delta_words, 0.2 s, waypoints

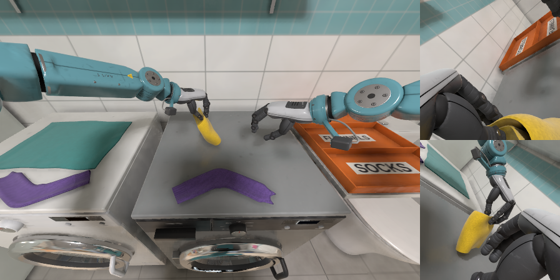R 156 255 338, -27 92 28, -78 -37 51, 26, tips 15 26 124, 21 67 125, 4 68 125. L -22 271 471, 30 93 23, -74 37 -56, 5, tips 12 -32 125, 22 -50 126, 7 -53 126. Base. Head 0 40. Camera 394, 0 65 76, 100 0 0

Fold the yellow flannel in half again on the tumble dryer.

R left 1 away 1 tipaway 0 open 1t500500500i500501500m501500500 L left 33 down 11 near 24 tipaway 0 close 5t507461482i497524488m497514492 B500500500 E501500
